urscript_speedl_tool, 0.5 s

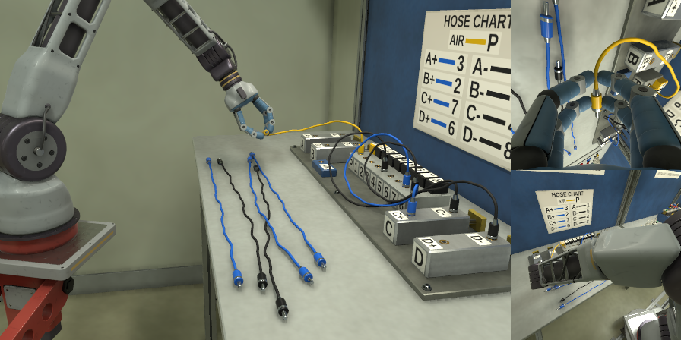R 23 299 1236, 55 82 -18, 83 -49 28, 1, tips 19 -8 148, 18 9 148, -18 14 146, -18 -13 146. Base. Camera 402, 0 32 95, 100 0 0

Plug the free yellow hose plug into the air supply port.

speedl(in_tool([-0.025, 0.028, 0.001, -0.15, -0.27, -1.24]), a=5)
rq_move(255)
set_thumb([0.000, 0.000, 0.000])
set_index([0.000, 0.000, 0.000])
set_middle([0.000, 0.000, 0.000])
set_ring([0.000, 0.000, 0.000])
set_base([0.000, 0.000, 0.000])
